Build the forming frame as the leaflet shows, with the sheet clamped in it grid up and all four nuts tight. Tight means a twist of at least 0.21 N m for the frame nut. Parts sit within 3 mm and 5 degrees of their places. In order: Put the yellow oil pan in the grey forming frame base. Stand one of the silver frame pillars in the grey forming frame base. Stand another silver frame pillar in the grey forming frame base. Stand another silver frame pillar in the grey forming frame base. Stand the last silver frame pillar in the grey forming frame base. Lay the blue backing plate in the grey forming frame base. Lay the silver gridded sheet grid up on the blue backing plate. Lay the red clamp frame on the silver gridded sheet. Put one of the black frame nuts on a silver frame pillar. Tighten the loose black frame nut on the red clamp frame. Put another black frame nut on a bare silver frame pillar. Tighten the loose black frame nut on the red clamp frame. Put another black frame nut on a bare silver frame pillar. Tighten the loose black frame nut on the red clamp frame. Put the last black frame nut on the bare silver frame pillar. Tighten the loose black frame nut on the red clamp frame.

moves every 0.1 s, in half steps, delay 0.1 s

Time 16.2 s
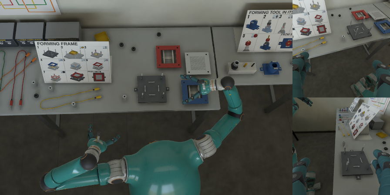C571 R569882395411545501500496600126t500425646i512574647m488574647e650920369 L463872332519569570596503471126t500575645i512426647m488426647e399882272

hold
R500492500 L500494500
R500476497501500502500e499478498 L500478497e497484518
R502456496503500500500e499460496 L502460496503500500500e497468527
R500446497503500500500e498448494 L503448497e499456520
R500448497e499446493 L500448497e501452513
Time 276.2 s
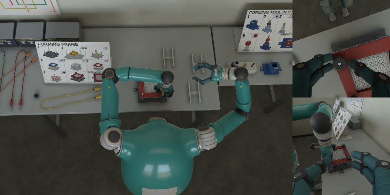C571 R584866412413546521521496598040t500471646i512528646m488528646e655904367 L543921405500600501405500531031t500525645i512476646m488476647e469864404

L500500500500504500500t500496499i500503499m500503499
Lt500492497i500506498m500506498
L498500501500504500500t500489494i500509496m500509496
L498500501500508500500t500488495i500510497m500510497
L500498500500518500500t500488496i500511497m500511497
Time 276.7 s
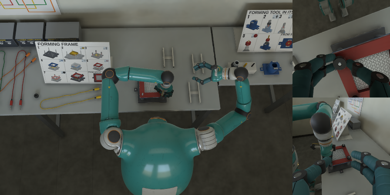C571 R584867412413546521521496598040t500471646i512528646m488528646e655904367 L543921405500600501406500535020t500518644i512481646m488481646e469864404

L500498500500556500500t500493498i500508498m500507498
L501498502500596500500
L501498502500614500500
L501500502499616498500t500492497m500507498
L501500502499618498500t500490496i500508497m500508497
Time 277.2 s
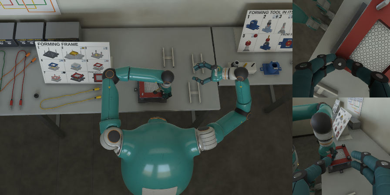C571 R584866412413546521521496598040t500471646i512528646m488528646e655904367 L544921405500600500454500589019t500518644i512482646m488482646e469866404

L501500502500620497500t500489496i500509497m500509497
L502500499500618497500t500488496i500510497m500510497
L502498499500618500500
L502498499500620500500i500509497
L502500499499618498500t500488495
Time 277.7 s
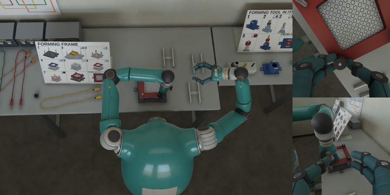C571 R584866412413546521521496598040t500471646i512528646m488528646e655904367 L544921405500600499560501580018t500517645i512482646m488482646e470868404

L500500497499618498500
L499500498500618497500
L499500498500618497500
L499498498500618500500
L499500498500620500500
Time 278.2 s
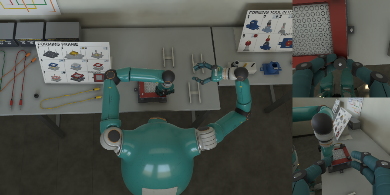C571 R584866412413546521521496598040t500471646i512528646m488528646e655904367 L544921404500600499598500482018t500518645i512483646m488482646e471869404

L499500498500618497500
L496498498500618497500
L496500498500620500500
L497500500500620500500
L497500500499618498500
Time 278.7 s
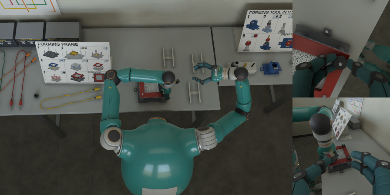C571 R584866412413546521521496598040t500471646i512528646m488528646e655904367 L544921404498600500526500403018t500518645i512483646m488483646e471870405

L496500501499618498500
L496500501500618500500
L497500503500618500500
L497500503499618498500
L497500503499620498500
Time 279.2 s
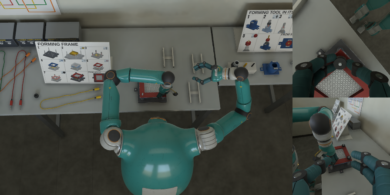C571 R584866412413546521521496598040t500471646i512528646m488528646e655904367 L543921404499600501425500434018t500517645i512482646m488483646e471871404

L497500503502610499500
L498498501500568500500
L498498501500526500500
hold
hold
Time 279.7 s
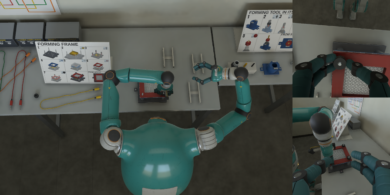C571 R584867412413546520521496598040t500471646i512528646m488528646e655904367 L543921404500600501400500493018t500517644i512482646m488482646e470872404

L498500501500494500500t500491497i500507498m500507498
L498500501500488500500t500497499i500502499m500502499
L500498500500478500500t500501500i500499500m500499500
L500500500500462500500t500502500i500498500m500498500
L500500500500430500500t500503500i500497500m500497500
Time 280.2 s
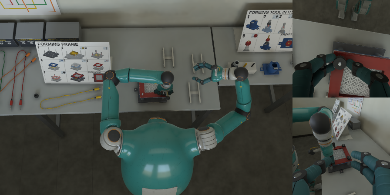C571 R583866412413546521521496598040t500471646i512528646m488528646e655904367 L543921404500600501402500481021t500518645i512480646m488480646e470871404

L502500499500400503500t500503500i500497500m500497500
L502500499500386503500t500503500
L503500497500382500500i500499500
L503500497500382500500t500502500i500499500m500499500
L502500499501384502500t500502500m500499500
